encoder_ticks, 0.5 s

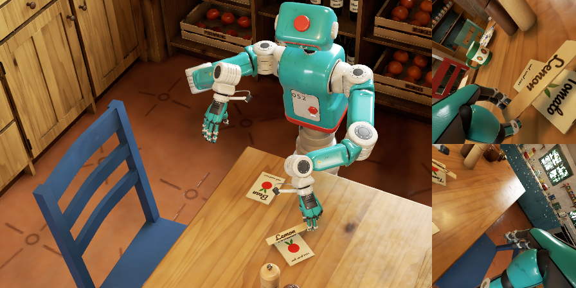R joints 100 38 -54 103 64 -106 53, 409 -115 191, 0 0 -100, 100 0 0, 63, tips 10 -8 81, 14 69 82, 3 70 83, -8 70 80, -19 69 68. L joints 90 29 -73 68 41 -94 83, 498 192 50, 0 0 -100, -64 -77 0, 18, tips 10 -17 82, 16 -45 82, 4 -45 82, -6 -26 38, -14 -26 34. Torso joints 205. Camera 1640 699 1528, -60 -41 -68, -50 86 -8
3191,2476,1432,3222,2778,838,2648,63,10,-8,81,14,69,82,3,70,83,-8,70,80,-19,69,68,3077,2380,1213,2818,2513,976,2990,18,10,-17,82,16,-45,82,4,-45,82,-6,-26,38,-14,-26,34,205

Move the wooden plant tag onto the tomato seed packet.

3191,2476,1433,3223,2778,837,2648,63,10,-8,81,14,69,82,3,70,83,-8,70,80,-19,69,68,3081,2346,1212,2733,2495,979,3009,3,11,-30,78,14,-39,81,4,-40,80,-6,-26,38,-14,-26,34,205
